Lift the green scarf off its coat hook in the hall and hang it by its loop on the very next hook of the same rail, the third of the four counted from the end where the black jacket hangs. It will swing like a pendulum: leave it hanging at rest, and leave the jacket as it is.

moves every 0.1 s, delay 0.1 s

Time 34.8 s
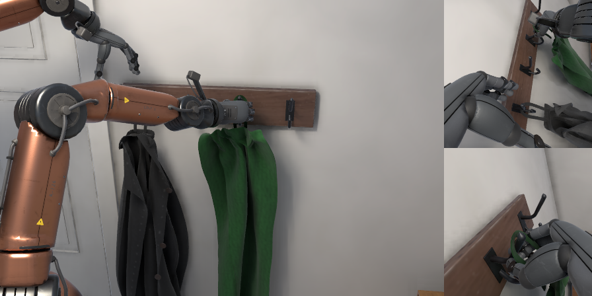C527 R511620539511536593599499489001t511535600i518552603m504547602r490550600e428585449 L441592521500600500422500438081t513510603i518411604m503411605r489410602e352572489

R502515510t500507498i500494499m500502501r500501501
R501514510t504505499m500503501 L502501505
R500514510t504502500i499495499m500503501r499505503
R499515510t503499501i499497500m499504502
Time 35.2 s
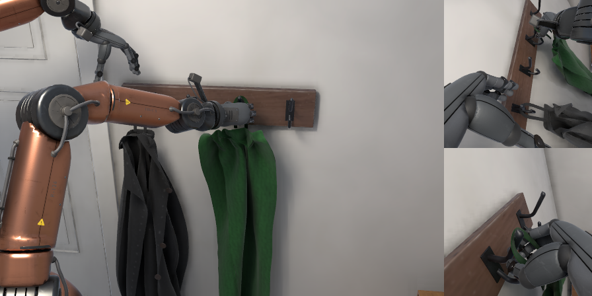C527 R511621539511536592599499488003t512534601i518552604m504548602r491546599e428585450 L441592521500600500422500438081t513510603i518411604m503411605r489410602e352572489

Rt502498501i499498500m499505502
R499514510t501498501r499505503
R499514510t501498501i499496499m499506502
hold
